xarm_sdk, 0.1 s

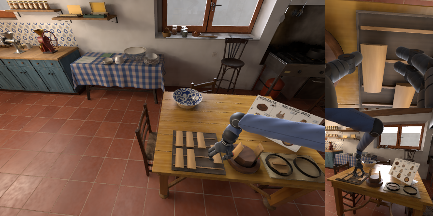R 704 -171 874, 0 0 -100, -26 97 0, 59, tips 0 -41 176, 15 40 178, -15 40 178. Base. Camera 137 22 1744, 70 27 -66, 35 -94 -1
arm.set_servo_cartesian([703.9, -171.1, 874.4, 179.9, 0.0, -164.8])
arm.set_gripper_position(328)
arm.move_thumb(0.0, -41.4, 176.3)
arm.move_index(15.2, 39.7, 178.1)
arm.move_middle(-15.2, 40.0, 178.3)
base.move(0.0, 0.0, 0.0)

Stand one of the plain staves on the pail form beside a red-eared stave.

arm.set_servo_cartesian([708.1, -171.0, 874.4, 179.7, 0.0, -164.8])
arm.set_gripper_position(329)
arm.move_thumb(0.0, -41.5, 176.2)
arm.move_index(15.2, 39.8, 178.0)
arm.move_middle(-15.2, 40.2, 178.3)
